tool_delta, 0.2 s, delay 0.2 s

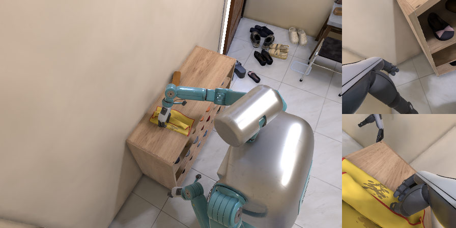R -113 1217 689, 3 100 5, -58 5 -81, 14, tips 15 33 124, 21 62 125, 4 62 125. L -29 1309 289, 20 98 -4, 96 -20 -19, 96, tips 15 12 123, 21 -106 124, 4 -106 125. Camera 1853, -6 85 53, 100 7 0

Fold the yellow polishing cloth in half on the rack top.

R500493501498500500517t500492500i500512500m499512500 L500500500500500500500
